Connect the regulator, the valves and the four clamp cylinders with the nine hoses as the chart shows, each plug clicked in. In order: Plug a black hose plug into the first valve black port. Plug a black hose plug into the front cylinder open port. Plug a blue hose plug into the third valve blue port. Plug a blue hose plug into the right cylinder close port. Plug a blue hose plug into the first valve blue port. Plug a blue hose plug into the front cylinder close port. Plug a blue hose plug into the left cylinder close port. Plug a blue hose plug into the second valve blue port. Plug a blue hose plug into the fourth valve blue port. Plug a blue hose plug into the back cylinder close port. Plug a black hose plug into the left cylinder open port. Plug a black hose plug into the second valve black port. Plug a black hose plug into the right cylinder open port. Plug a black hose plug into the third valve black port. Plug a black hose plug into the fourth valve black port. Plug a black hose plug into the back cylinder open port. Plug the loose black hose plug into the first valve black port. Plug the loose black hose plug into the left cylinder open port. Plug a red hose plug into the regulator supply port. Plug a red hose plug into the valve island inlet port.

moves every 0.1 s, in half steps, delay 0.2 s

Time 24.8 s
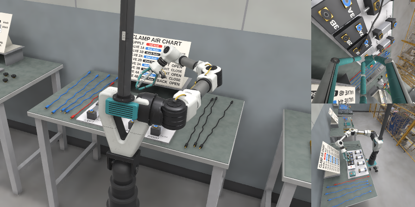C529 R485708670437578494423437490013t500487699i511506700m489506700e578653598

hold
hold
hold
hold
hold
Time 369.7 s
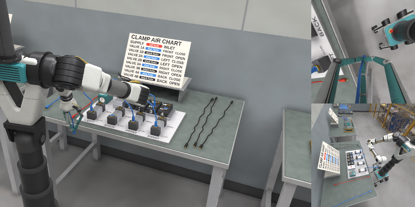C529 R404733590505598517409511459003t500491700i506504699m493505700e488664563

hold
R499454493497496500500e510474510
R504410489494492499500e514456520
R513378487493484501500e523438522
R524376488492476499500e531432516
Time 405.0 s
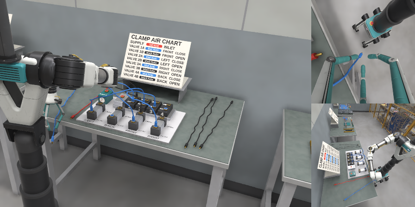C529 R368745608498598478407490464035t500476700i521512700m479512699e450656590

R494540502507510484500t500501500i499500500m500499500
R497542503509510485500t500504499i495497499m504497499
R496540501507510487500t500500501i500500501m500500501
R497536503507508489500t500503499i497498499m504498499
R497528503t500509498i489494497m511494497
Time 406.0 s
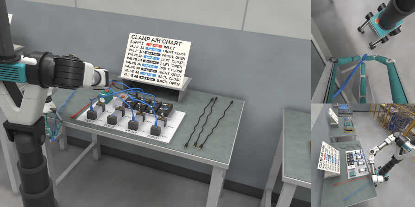C529 R368759609510598485404506473015t500484699i511506698m488507698e440660590

Rt500499500i501501500m500501500
Rt500501500i500500501m500500501
Rt500503500i499499500m502499500
Rt500504500i497498500m504498500
Rt500505500i496498500m505497500
Rt500505500i496498500m504498500
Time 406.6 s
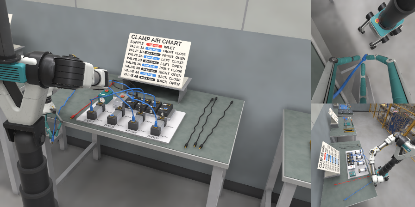C529 R368760609511598486404507473021t500483699i515508699m485508700e439660590

Rt500505500i496498500m504498500
Rt500505500i496498500m504497500
Rt500505500i496498500m504498500
Rt500505500i496498500m505497500
Rt500506499i501500500m505496499
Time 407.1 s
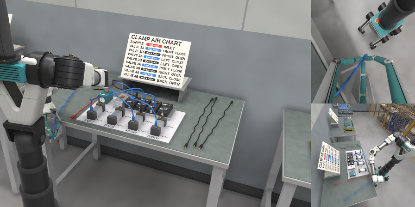C529 R368760609511598486404507473008t500491699i510505699m491505699e439660590

Rt500507499i501501500m506496499
Rt500504499m503497499
Rt500510496i489494496m512492495
Rt500511495i487492495m514490493
Rt500510496i491494497m512491495
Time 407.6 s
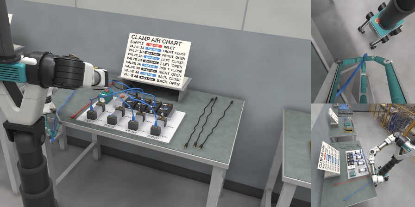C529 R368760609511598486404507473005t500493701i508505700m492506701e439660590

hold
hold
R496482495
R495464494
R490438490
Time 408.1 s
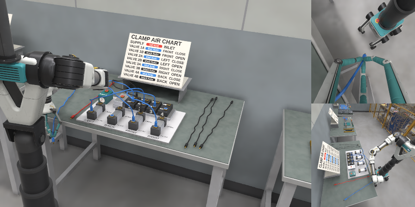C529 R368760609511598486404507473003t500493701i506503699m492506701e439660590

R487418487
R486402483e511452520
R489394480
R489394480
R491396482500498500500
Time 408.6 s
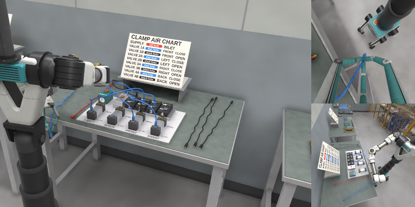C529 R366750608510598486404506473003t500493701i506503699m492506701e441655592

R488394482501494502500
R489390483504486502500
R487380484505478503500
R490374485508472504500
R492370483509468505500
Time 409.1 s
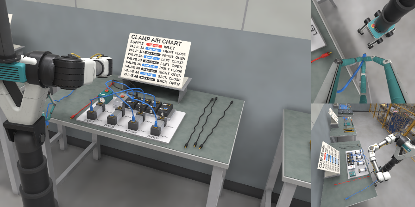C529 R364726604510599488405506471003t500493701i506503699m492506701e444644596

R496370483512466506500
R495368484512466506500
R494366487512464506500
R494366489511464507500
R497368490511464507500
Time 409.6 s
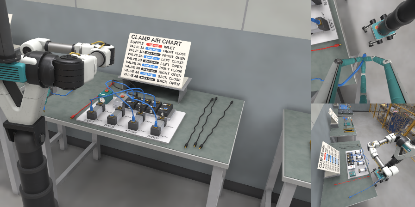C529 R363703602508600496412505453003t500493701i506503699m492506701e446630599

R498370488511466507500e518408501
R500370487512466506500e519396495
R499368486512466506500e521396491
R499366483512466506500e518410488
R500366484511464507500e525406480
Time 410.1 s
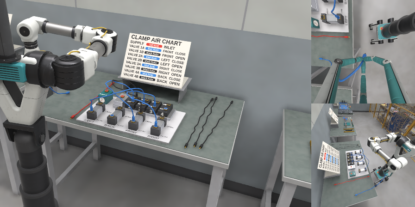C529 R363676601502600506426506433003t500493701i506503699m492506701e449612599

R500366487511464507500e525402474
R497366487511464507500e526408471
R496366485513466507500
R496366485513466507500
R497368487511466507500e519432472
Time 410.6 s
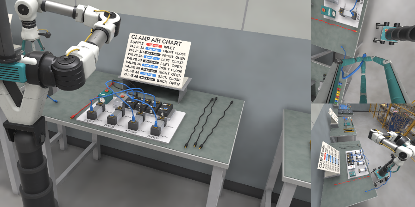C529 R363649599495599514445509417003t500493701i506503699m492506701e453592595

R497388487509470505500e520432468
R496414488508476504500e517444471
R494450492505486503500e512468483
R493474495
R496490498
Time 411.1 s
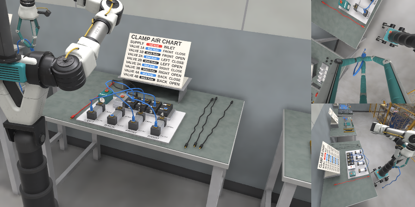C529 R362621597486597520466514407003t500493701i506503699m492506701e456577589

hold
hold
hold
hold
R513506494500492497500
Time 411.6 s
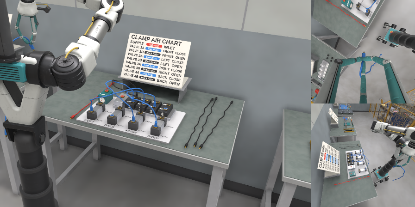C529 R361618596484597521469515406003t500493701i506503699m492506701e457575588

R534516488500484497500
R565530476499472493500
R588540465501462492500
R601546457498456488500
R604546454498454488500e604538460
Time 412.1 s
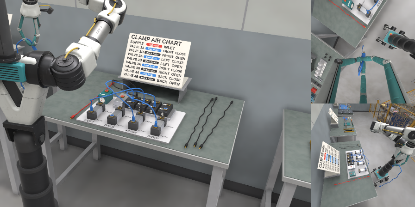C529 R364620595484597520474515405003t500493701i506503699m492506701e461578588

R601546457498454488500e605534451
R600548458498452488500
R598550459500452487500
R598550462499452486500
R598548462499454486500
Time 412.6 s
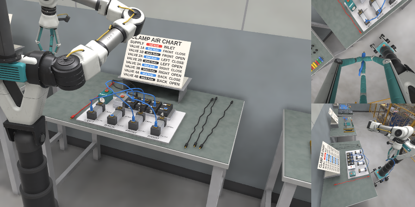C529 R388630586486598515508516402003t500493701i506503699m492506701e482587581

R599548461497454487500e593550425
R601550459498454488500e598540405
R601550459498454488500e596540396
R604550460498454488500
R608550464500456490500
